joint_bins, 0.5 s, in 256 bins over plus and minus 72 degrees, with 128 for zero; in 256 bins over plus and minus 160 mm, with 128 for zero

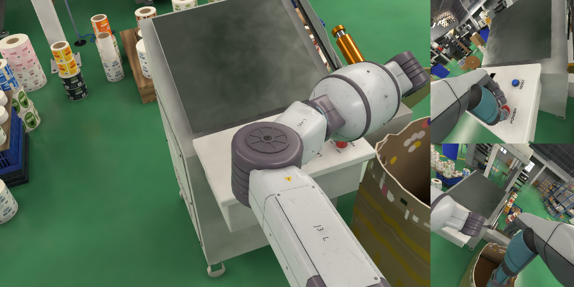R joints 109 59 -36 118 -110 105 -136, 678 -314 1106, 0 0 -100, 100 0 0, 119, tips 21 -14 152, 30 130 154, 6 130 155. L joints 124 4 -96 75 56 -100 115, 855 -125 801, 1 0 -100, -71 -70 -1, 12, tips 22 -42 154, 30 -75 155, 6 -73 155. Torso joints 289. Camera 108 396 1581, 73 -17 -66, -31 -94 -11

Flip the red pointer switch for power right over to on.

129 128 128 128 128 129 128 255 128 128 128 128 128 128 128 128 128 130 137 125 142 123 149 102 0 128 122 127 128 132 128 128 131 127 125
